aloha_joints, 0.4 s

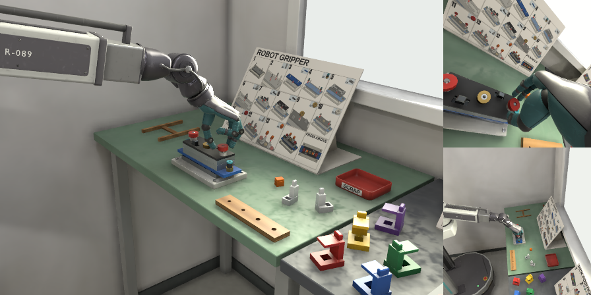R joints 26 78 62 -8 -42 12, 623 -281 102, -2 0 -100, 83 -56 -1, 32, tips 14 24 122, 24 71 123, 6 71 123, -9 31 76, -18 31 68. Torso joints 708. Base. Camera -257 -904 529, 76 54 -38, 58 -82 0
[0.452, 1.358, 0.062, -0.134, -0.737, 0.203, 0.34, 0.014, 0.024, 0.122, 0.024, 0.071, 0.123, 0.006, 0.071, 0.123, -0.009, 0.031, 0.076, -0.018, 0.031, 0.068, 0.708, 0.000, 0.000, 0.000]

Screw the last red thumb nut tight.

[0.600, 1.373, 0.104, 0.556, -0.996, -1.060, 0.34, 0.015, 0.023, 0.122, 0.024, 0.071, 0.123, 0.006, 0.071, 0.123, -0.008, 0.031, 0.077, -0.018, 0.032, 0.070, 0.708, 0.000, 0.000, 0.000]
